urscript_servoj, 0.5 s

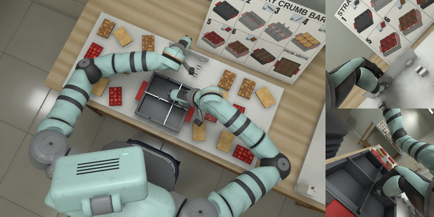R joints 65 51 -60 114 107 -61 -4, 405 -25 52, -2 12 -99, 1 99 12, 0, tips 12 33 105, 18 42 105, 4 43 105. L joints 71 25 -55 83 55 -96 94, 613 20 47, 12 1 -99, -99 0 -12, 17, tips 13 -24 104, 18 -54 105, 4 -54 105. Torso joints 243. Base. Camera 181 -77 1112, 16 7 -98, 41 -91 0
servoj([1.1420, 0.8915, -1.0413, 1.9915, 1.8638, -1.0680, -0.0776]) # right
rq_move(255) # right
set_thumb([0.012, 0.033, 0.105]) # right
set_index([0.018, 0.042, 0.105]) # right
set_middle([0.004, 0.043, 0.105]) # right
servoj([1.2431, 0.4414, -0.9653, 1.4573, 0.9650, -1.6697, 1.6430]) # left
rq_move(201) # left
set_thumb([0.013, -0.024, 0.104]) # left
set_index([0.018, -0.054, 0.105]) # left
set_middle([0.004, -0.054, 0.105]) # left
set_torso([0.243])
set_base([0.000, 0.000, 0.0000])

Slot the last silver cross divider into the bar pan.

servoj([1.1464, 0.8940, -1.0398, 1.9938, 1.8691, -1.0706, -0.0746]) # right
rq_move(251) # right
set_thumb([0.013, 0.030, 0.104]) # right
set_index([0.018, 0.046, 0.106]) # right
set_middle([0.005, 0.045, 0.106]) # right
servoj([1.2435, 0.4414, -0.9650, 1.4557, 0.9644, -1.6678, 1.6411]) # left
rq_move(255) # left
set_thumb([0.013, -0.033, 0.105]) # left
set_index([0.018, -0.044, 0.105]) # left
set_middle([0.004, -0.045, 0.105]) # left
set_base([0.000, 0.000, 0.0002])
